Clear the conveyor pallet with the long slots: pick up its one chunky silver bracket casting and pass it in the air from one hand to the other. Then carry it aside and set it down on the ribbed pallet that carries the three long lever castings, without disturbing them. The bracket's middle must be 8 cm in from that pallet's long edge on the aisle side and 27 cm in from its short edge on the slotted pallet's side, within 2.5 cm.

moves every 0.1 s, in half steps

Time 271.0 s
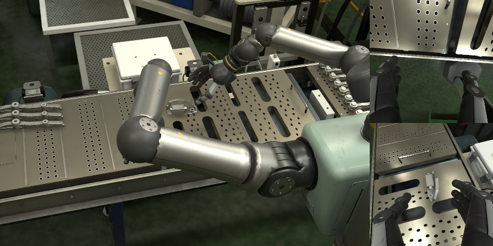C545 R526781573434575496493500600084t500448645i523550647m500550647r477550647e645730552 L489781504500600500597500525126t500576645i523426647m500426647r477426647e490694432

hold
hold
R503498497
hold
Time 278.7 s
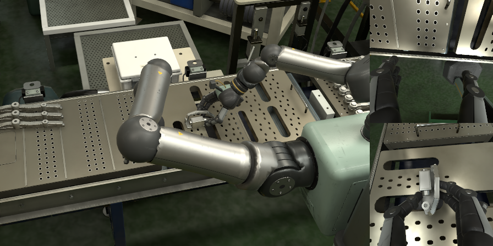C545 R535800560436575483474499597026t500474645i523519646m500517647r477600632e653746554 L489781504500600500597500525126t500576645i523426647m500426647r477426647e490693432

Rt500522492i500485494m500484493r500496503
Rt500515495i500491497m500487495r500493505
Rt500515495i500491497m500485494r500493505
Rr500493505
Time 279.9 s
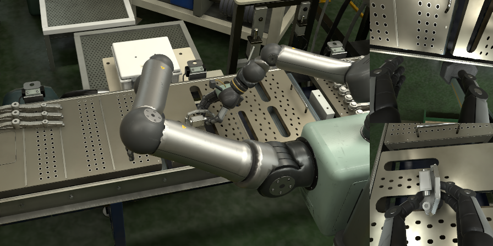C545 R535799560436575483474500597024t500476644i523518646m500517647r477580644e653746554 L490779506501600499595499531114t500567645i523436647m500436647r477436647e491689434

R503482500 L511480514499482496500t500492500i500510500m500510500r500510500e518464524
R503480500i500490497m500484494r500498500 L511478517499480496500t500494500i500511500m500511500r500511500e522460528
R506480500 L514476520499476496500t500494500i500511500m500511500r500511500e524460530
R506478500t500517494i500488496m500483493r500498501 L514474523497474494500t500493500i500511500m500511500r500511500e522464531
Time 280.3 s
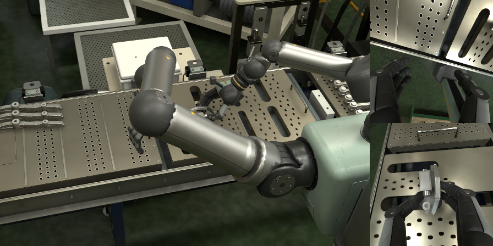C545 R535796561436575483474500597024t500476644i523518646m500517647r477578645e653743555 L492774510505600498589497546093t500559646i523448647m500448647r477448647e496681439

R504478499t500519493i500487495m500481492 L517474523497474494500t500492499i500504500m500504500r500504500
R501478499t500520493i500486495m500480492 L517474523497472494500t500492499i500504500m500504500r500504500
R501478499 L517472526497472494500t500491500i500504500m500504500r500504500
R504476499 L520472528496470493500t500499500i500502500m500502500r500502500
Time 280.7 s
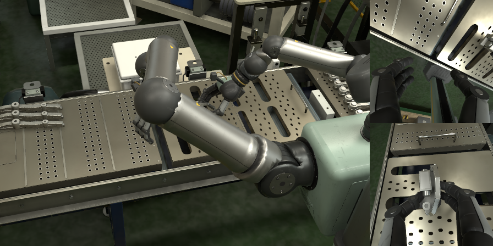C545 R535791561436575483474500597024t500476644i523517646m500517647r477578645e653740555 L496768516511599496575494566076t500549645i523456647m500456647r477456647e499677445

R507476499 L521474530496468493500t500486499i500509499m500509499r500509499
R507480499 L521476530497468494500t500499500i500501500m500501500r500501500
R506482500 L521478530497468494500t500497500
R506480500500502500500 L525478531496466493500
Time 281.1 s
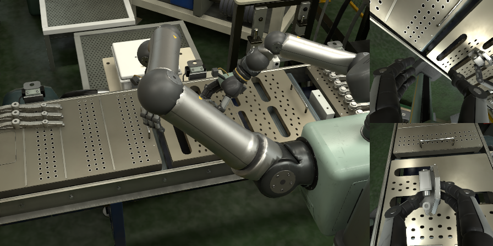C545 R536787561436575483474500597024t500476644i523517646m500517647r477577646e654739555 L500763524517599497556493583070t500545645i523458647m500458647r477458647e500676451

R507482501 L525480531496466493500
R508482500500500500500 L524480533497468492500
R510480499 L525482534497468492500
R510480499 L527484533496468493500
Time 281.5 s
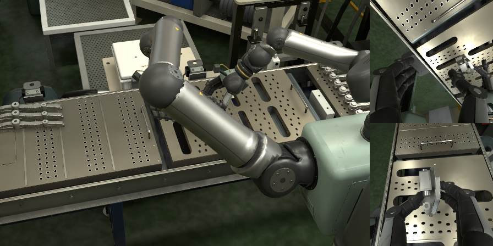C545 R537783561436575484475500597024t500476644i523517646m500517647r477577646e655737556 L505760531523597499533494594070t500545645i523457647m500457647r477457647e501676456

R511482500 L528486531497468494500
R510482499 L530488533497468494500
R510484499 L530490533496470493500
R510484501 L530490536497472494500
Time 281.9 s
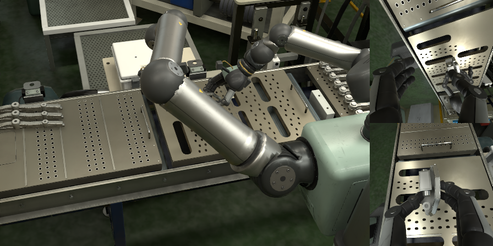C545 R539780561436575484475500597024t500476644i523517646m500517647r477577646e656735556 L511758538527596501512496599070t500545645i523457647m500457647r477457647e501677460

R511486503 L528492537497472494500
R513488501 L527494535497474494500
R513488501 L525494531499476496500
R511488500500500500500 L527496527499478496500
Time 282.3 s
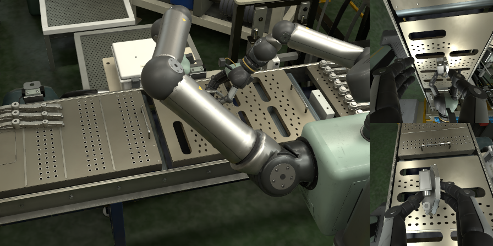C545 R541778562436575484475500597024t500476644i523517646m500517647r477577646e658734557 L517756547530595505490498599070t500545645i523457647m500457647r477457647e501679465

R511488500 L525498526499480496500e491522523
R511490500 L524500524499482496500
R510492501 L523502523499486496500
R508490500 L521502521500488497500
